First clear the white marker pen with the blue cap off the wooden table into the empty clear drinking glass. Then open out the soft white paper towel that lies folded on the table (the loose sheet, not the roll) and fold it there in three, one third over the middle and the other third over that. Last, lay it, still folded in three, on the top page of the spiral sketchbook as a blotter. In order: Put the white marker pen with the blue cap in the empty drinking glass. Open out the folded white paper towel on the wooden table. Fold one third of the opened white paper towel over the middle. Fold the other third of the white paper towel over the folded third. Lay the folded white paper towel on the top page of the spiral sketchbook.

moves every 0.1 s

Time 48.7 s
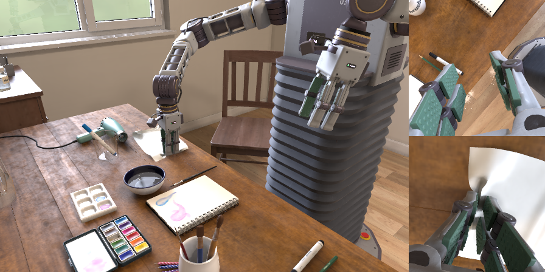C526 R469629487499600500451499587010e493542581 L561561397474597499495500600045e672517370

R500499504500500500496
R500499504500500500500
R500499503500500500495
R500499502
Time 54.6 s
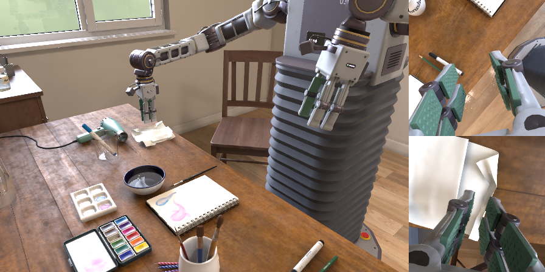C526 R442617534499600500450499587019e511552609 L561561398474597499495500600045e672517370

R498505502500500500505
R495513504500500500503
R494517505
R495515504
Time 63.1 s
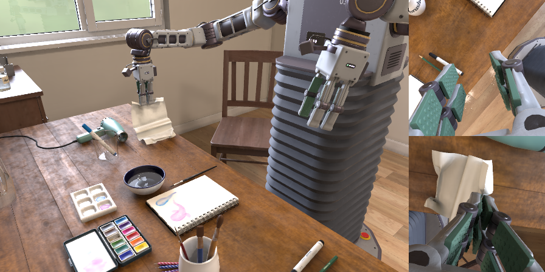C526 R443596530499600500450500587002e508548607 L561561398474597499495500600045e672517370

R508453486e490493490
R509453484e487488489
R510455482
R515458475
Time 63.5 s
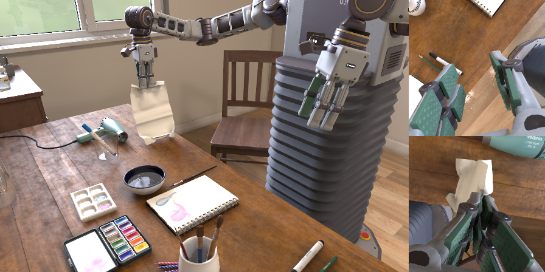C526 R446577523500600500450500587002e504544604 L561561398474597499495500600045e672517370

R520462468
R524472462500501500500e486501472
R527483458e485492474
R528491456e485487475
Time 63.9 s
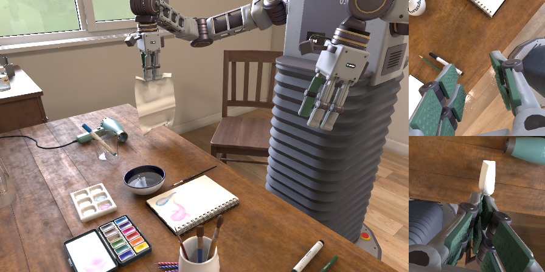C526 R454568509500600501451499587002e498543593 L561561397474597499495500600045e672517370

R527493455e485486473
R527495454e485484471
R527497455499501500500e486483471
R527499456e488484470
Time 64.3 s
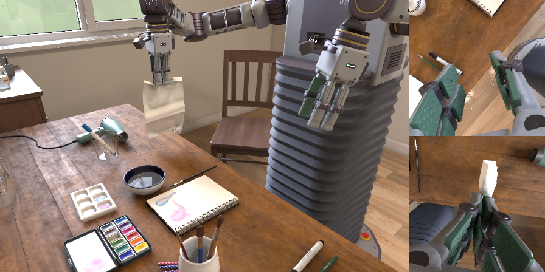C526 R466566487499600501452499588002e491537582 L561561397474597499495500600045e672517370

R527500456e490487468
R528499455e491487463
R528498455499501500500e493492458
R528496455e495491458
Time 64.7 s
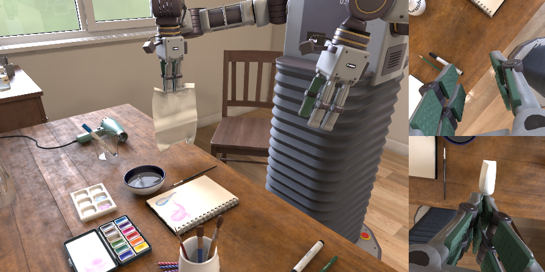C526 R476566470499600501452499588002e487531567 L561561397474597499495500600045e672517370

R528497456e497490458
R524496460e500495459
R520498467e502500465
R513498480
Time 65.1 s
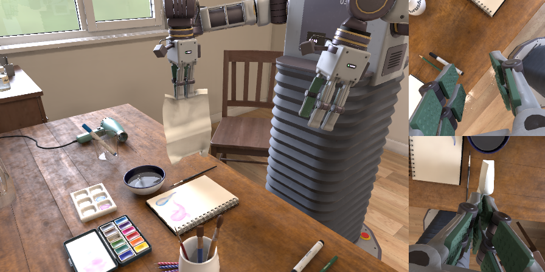C526 R486565453500600501452499588002e487529551 L561561397474597499495500600045e672517370

hold
hold
hold
hold
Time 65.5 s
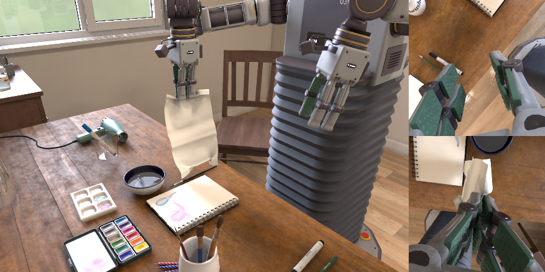C526 R487565451499600500452500588002e487529549 L561561397474597499495500600045e672517370

R501499501
hold
hold
R500499502
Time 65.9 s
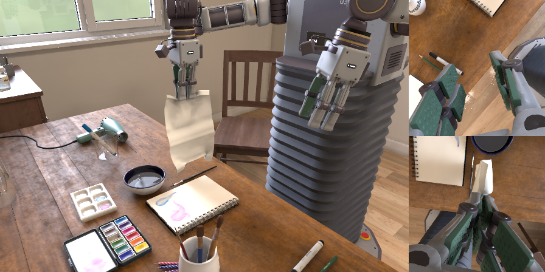C526 R487565451499600500452500588002e487529549 L561561397474597499495500600045e672517370

hold
hold
hold
hold
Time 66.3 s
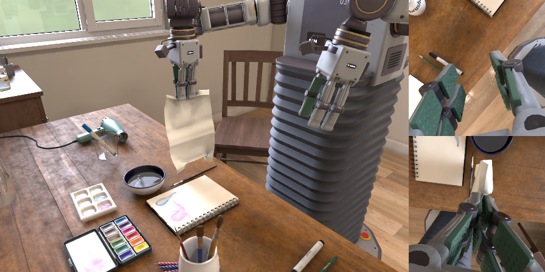C526 R487566451499600500452500588002e487529550 L561561397474597499495500600045e672517370

hold
hold
hold
hold
R495504513
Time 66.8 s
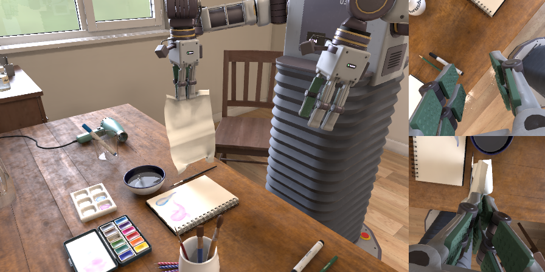C526 R487566451499600500452500588002e487529550 L561561397474597499495500600045e672517370

R490511525
R484517533
R482520536
R480521537
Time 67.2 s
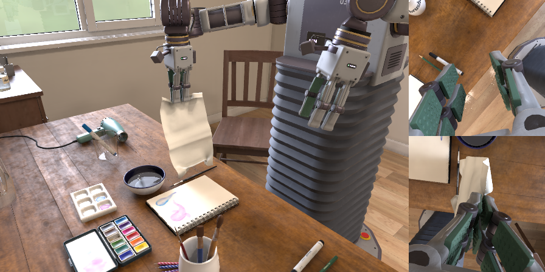C526 R481572463499600500452500588002e487531562 L561561397474597499495500600045e672517370

R480521538
R481520537
R482520538
R482521537
